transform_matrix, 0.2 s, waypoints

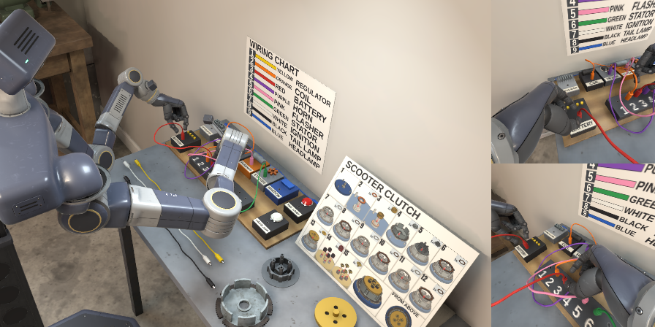R 592 64 90, -27 47 -84, 91 42 -6, 8, tips 15 30 124, 15 63 125, 7 44 74, -10 40 66, -21 39 60. L 573 272 84, 0 -53 -85, -100 -1 1, 7, tips 14 -31 124, 15 -63 126, 6 -43 73, -10 -40 66, -21 -39 59. Base. Camera -101 -1022 1114, 46 62 -63, 82 -57 4
right matrix: -0.325 0.908 -0.265 0.592 0.781 0.416 0.466 0.064 0.533 -0.056 -0.844 0.090; gripper: 0.008; thumb: 0.015 0.030 0.124; index: 0.015 0.063 0.125; middle: 0.007 0.044 0.074; ring: -0.010 0.040 0.066; little: -0.021 0.039 0.060
left matrix: 0.015 -1.000 -0.001 0.573 -0.848 -0.012 -0.530 0.272 0.530 0.009 -0.848 0.084; gripper: 0.007; thumb: 0.014 -0.031 0.124; index: 0.015 -0.063 0.126; middle: 0.006 -0.043 0.073; ring: -0.010 -0.040 0.066; little: -0.021 -0.039 0.059
base: 0.000 0.000 0.000

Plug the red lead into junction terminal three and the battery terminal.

right matrix: -0.322 0.917 -0.236 0.592 0.830 0.393 0.396 0.053 0.456 -0.068 -0.887 0.117; thumb: 0.014 0.031 0.124; index: 0.016 0.063 0.125; middle: 0.006 0.044 0.073
left matrix: 0.018 -1.000 0.003 0.570 -0.893 -0.017 -0.450 0.279 0.450 0.005 -0.893 0.111; index: 0.015 -0.064 0.126; middle: 0.006 -0.044 0.074; little: -0.021 -0.040 0.059
